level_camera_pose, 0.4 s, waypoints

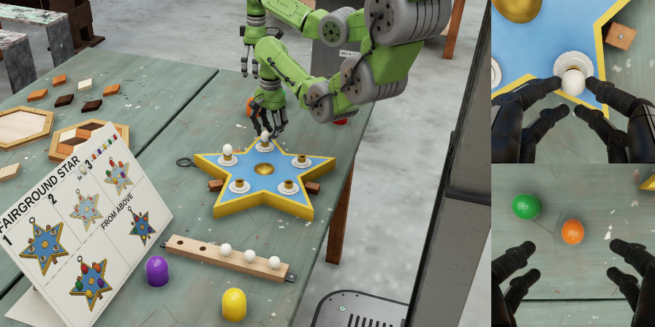R 35 765 1661, 0 100 0, -34 0 -94, 82, tips 18 -49 147, 18 49 147, -18 49 147, -18 -49 147. L 72 853 1402, 0 100 0, -77 0 63, 24, tips 19 20 147, 18 -20 147, -18 -12 147, -18 9 147. Base. Camera 941, 0 57 82, 100 0 0
R509691665500600500466500406082t500500500i500500500m500500500r500500500 L518713600500600500423500563024t500500500i500500500m500500500r500500500 B500500500

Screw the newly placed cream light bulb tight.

L519713599501600500443500582016t499495498i500508497m500509497r500491497
